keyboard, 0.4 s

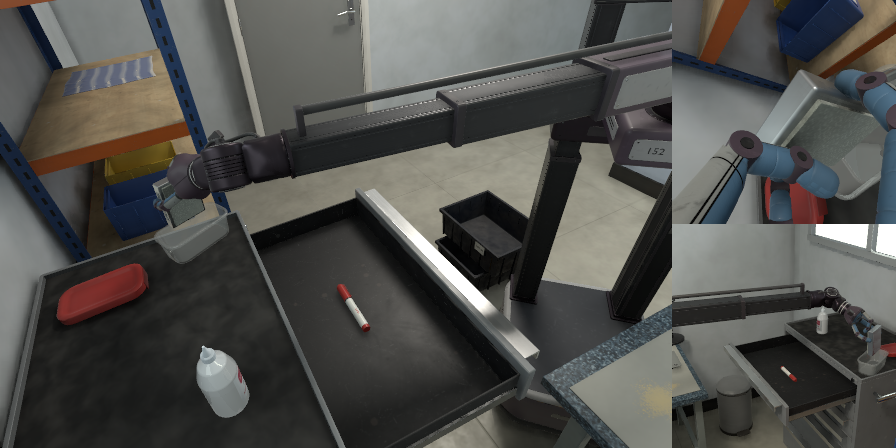R -382 413 698, -70 41 58, 32 91 -27, 73, tips 0 29 102, 48 22 148, -47 22 149. Camera 695, -6 62 78, 100 10 0

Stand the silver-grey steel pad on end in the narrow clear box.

> a1 f36 x15
